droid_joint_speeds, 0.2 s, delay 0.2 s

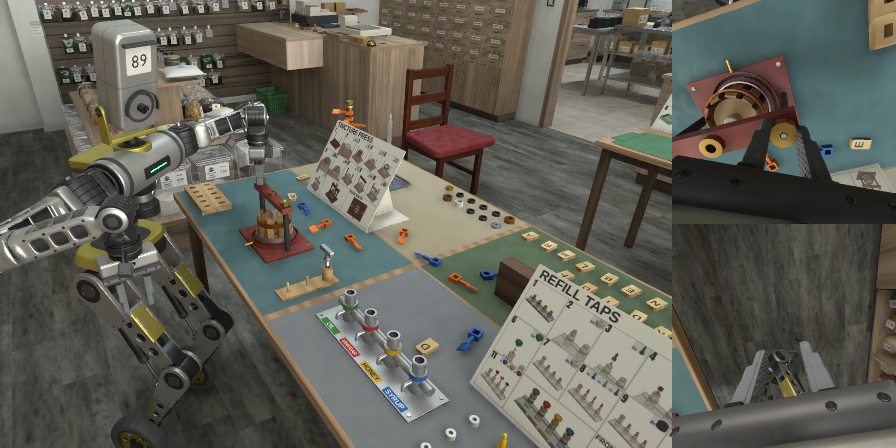R joints 127 90 -109 115 -82 107 -116, 326 -419 182, 0 0 -100, -62 -79 0, 38. L joints 96 68 -75 132 -73 104 85, 306 244 187, -1 0 -100, -32 95 0, 29. Torso joints 346. Base. Camera 960 -1083 817, -25 84 -48, 96 29 0

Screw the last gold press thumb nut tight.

[-0.01, 0.00, -0.01, 0.00, -0.01, -0.01, 0.00, 0.65, -0.19, -0.01, 0.17, -0.02, -0.03, 0.06, -2.00, 0.78, 0.005, 0.000, 0.000, 0.00]
